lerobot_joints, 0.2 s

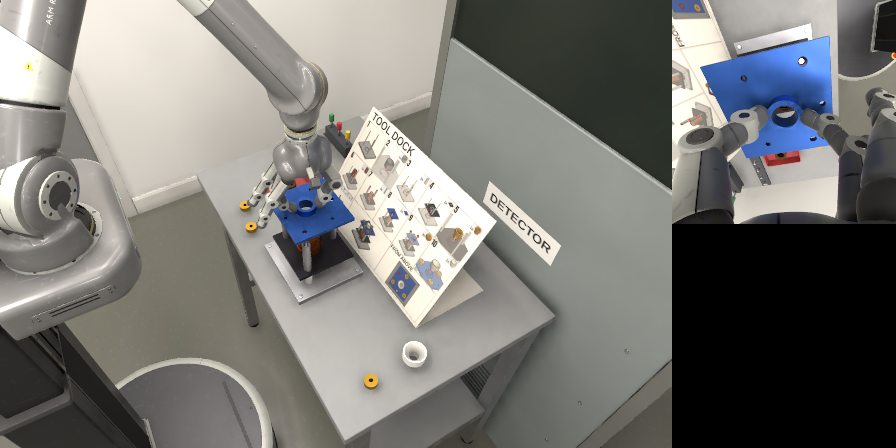R joints -47 39 -51 123 35 48 144, 499 23 1032, 0 0 -100, -97 25 0, 35, tips 0 -29 175, 30 99 175, 0 29 178, -30 108 171. Torso joints 915. Base. Camera 211 -651 1792, 31 58 -75, 88 -48 -1
{"j1.pos": -46.7, "j2.pos": 38.5, "j3.pos": -51.4, "j4.pos": 123.3, "j5.pos": 35.4, "j6.pos": 47.9, "j7.pos": 144.1, "grip.pos": 23, "thumb_x.pos": 0.0, "thumb_y.pos": -29.5, "thumb_z.pos": 175.2, "index_x.pos": 30.3, "index_y.pos": 98.5, "index_z.pos": 175.2, "middle_x.pos": 0.0, "middle_y.pos": 28.9, "middle_z.pos": 177.5, "ring_x.pos": -30.3, "ring_y.pos": 107.7, "ring_z.pos": 170.5, "t1.pos": 914.8, "forward.pos": 0.0, "left.pos": 0.0, "turn_left.pos": 0.0}

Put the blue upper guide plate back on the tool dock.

{"j1.pos": -46.5, "j2.pos": 38.7, "j3.pos": -51.1, "j4.pos": 123.4, "j5.pos": 35.9, "j6.pos": 47.5, "j7.pos": 143.9, "grip.pos": 13, "thumb_x.pos": 0.0, "thumb_y.pos": 5.2, "thumb_z.pos": 158.9, "index_x.pos": 30.3, "index_y.pos": 98.2, "index_z.pos": 175.3, "middle_x.pos": 0.0, "middle_y.pos": -23.9, "middle_z.pos": 148.7, "ring_x.pos": -30.3, "ring_y.pos": 107.9, "ring_z.pos": 170.7, "t1.pos": 915.0, "forward.pos": -0.1, "left.pos": 0.0, "turn_left.pos": 0.0}
